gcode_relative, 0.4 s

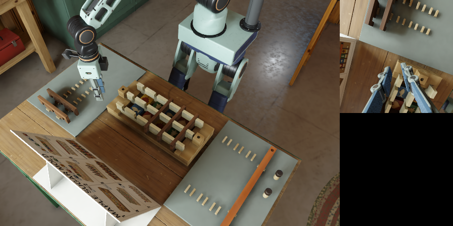R 539 -132 136, 0 2 -100, -81 -59 -1, 26. Base. Camera 935 483 999, -46 -34 -82, -61 79 1

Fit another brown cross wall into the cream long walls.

G91 G1 X44.6 Y-74.9 Z-17.8 A-0.1 B0.5 C-20.2 S26.0
